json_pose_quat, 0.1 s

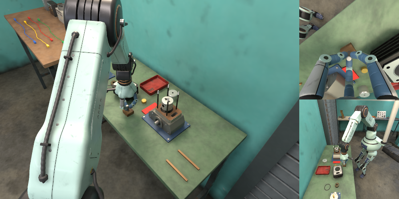R 500 182 47, 0 0 -100, 100 4 0, 7, tips 0 -12 146, 10 6 146, -9 6 146. Base. Camera -47 -167 712, 66 28 -70, 40 -92 0
{"arm": {"position": [0.500, 0.182, 0.047], "rotation": [0.001, -0.694, -0.720, -0.001], "gripper": 0.007, "thumb": [0.000, -0.012, 0.146], "index": [0.010, 0.006, 0.146], "middle": [-0.009, 0.006, 0.146]}, "base": [0.000, 0.000, 0.000]}

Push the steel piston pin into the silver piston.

{"arm": {"position": [0.500, 0.182, 0.050], "gripper": 0.000, "thumb": [0.000, 0.001, 0.138], "index": [-0.008, -0.005, 0.134], "middle": [0.008, -0.005, 0.134]}}
